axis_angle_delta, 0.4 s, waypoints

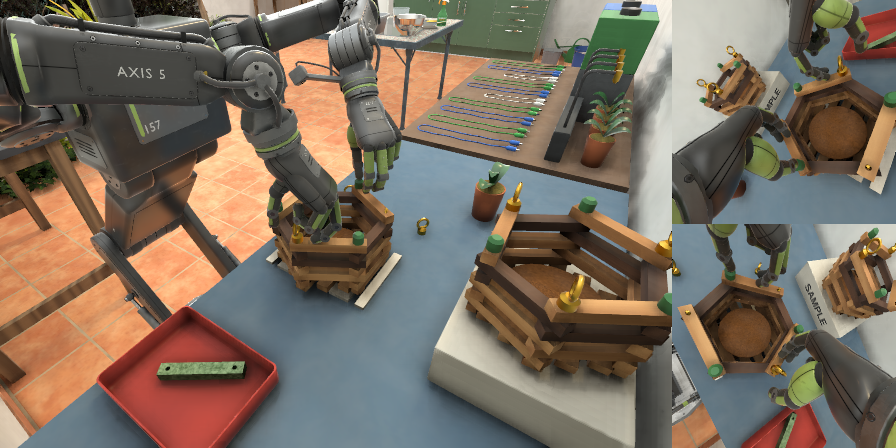R 466 -72 150, -30 -19 -93, 80 49 -36, 50, tips 15 14 124, 24 79 126, 7 80 125, -10 40 66, -21 39 59. L 483 104 147, -1 -1 -100, -83 56 0, 34, tips 15 -22 125, 24 -71 125, 7 -71 125, -10 -40 66, -21 -39 60. Base. Camera 758 -379 482, -45 64 -62, 83 56 -3

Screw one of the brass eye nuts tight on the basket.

right position: -0.1 0.0 0.0; rotation: 0.01 0.01 1.00 54.6; gripper: 3.9; thumb: 0.0 0.5 0.0; index: 0.0 -0.6 0.0; middle: 0.0 -0.5 0.0; ring: 0.0 0.0 0.0; little: 0.1 0.0 -0.1
left position: -0.1 0.0 -0.7; rotation: -0.55 0.84 0.01 0.1; gripper: 3.3; thumb: 0.4 -0.1 0.0; index: 0.0 0.0 0.0; middle: 0.0 0.0 0.0; ring: 0.0 0.0 -0.1; little: 0.1 0.1 0.0
base: 0.0 0.0 0.0
